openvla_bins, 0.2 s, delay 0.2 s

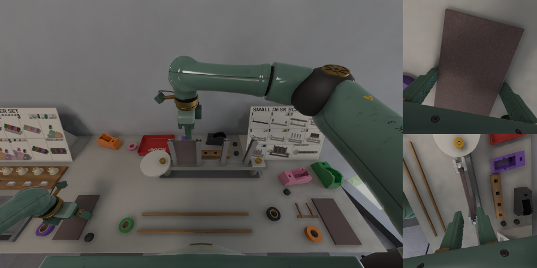R -45 -4 489, -1 68 73, 0 -73 68, 22. L -531 351 570, 0 69 73, 100 0 0, 99. Base. Head 0 47. Camera 670, 0 -68 -73

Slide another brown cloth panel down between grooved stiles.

143 111 111 128 140 141 52 129 103 108 128 128 128 206 128 128 128 128 128
